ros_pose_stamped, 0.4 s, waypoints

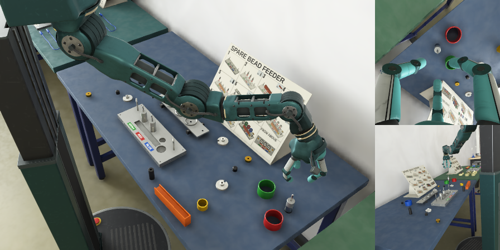R 642 -287 195, -1 0 -100, -74 68 0, 51, tips 0 -34 153, 29 17 152, -29 17 153. Base. Camera 187 -930 1078, 13 72 -69, 98 -20 -1
pose: {position: {x: 0.6423, y: -0.2867, z: 0.1954}, orientation: {x: 0.402, y: -0.916, z: 0.000, w: 0.003}}
gripper: {position: 0.0509}
thumb: {thumb_x: 0.0000, thumb_y: -0.0339, thumb_z: 0.1527}
index: {index_x: 0.0294, index_y: 0.0170, index_z: 0.1522}
middle: {middle_x: -0.0290, middle_y: 0.0168, middle_z: 0.1526}
base: {forward: 0.0000, left: 0.0000, turn_left: 0.000}

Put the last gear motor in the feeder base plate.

pose: {position: {x: 0.6420, y: -0.2866, z: 0.1062}, orientation: {x: 0.402, y: -0.916, z: 0.000, w: 0.002}}
thumb: {thumb_x: 0.0000, thumb_y: -0.0324, thumb_z: 0.1527}
index: {index_x: 0.0296, index_y: 0.0168, index_z: 0.1522}
middle: {middle_x: -0.0281, middle_y: 0.0165, middle_z: 0.1526}
